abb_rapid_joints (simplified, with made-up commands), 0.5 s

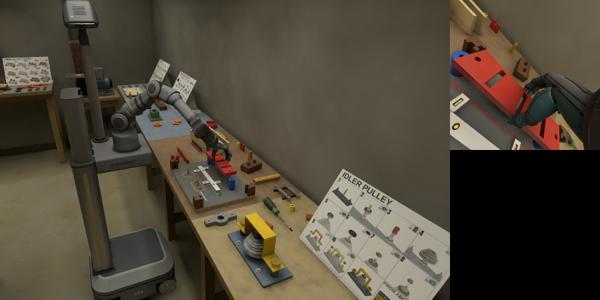R joints 31 45 -34 80 69 56 -92, 446 -374 102, 0 1 -100, 100 0 0, 51, tips 12 6 105, 18 69 105, 3 70 105. Torso joints 582. Base. Camera -92 -1558 765, 39 82 -42, 91 -42 2
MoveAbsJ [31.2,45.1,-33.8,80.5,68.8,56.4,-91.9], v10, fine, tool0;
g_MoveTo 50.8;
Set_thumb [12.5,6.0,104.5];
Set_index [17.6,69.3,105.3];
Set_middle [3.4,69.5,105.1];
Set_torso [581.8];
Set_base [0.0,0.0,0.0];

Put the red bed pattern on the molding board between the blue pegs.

MoveAbsJ [31.0,47.5,-33.7,81.5,72.3,54.7,-95.5], v40, fine, tool0;
g_MoveTo 36.1;
Set_thumb [12.9,22.7,102.9];
Set_index [17.9,59.6,104.6];
Set_middle [3.6,63.0,104.1];
Set_base [0.1,0.0,0.0];
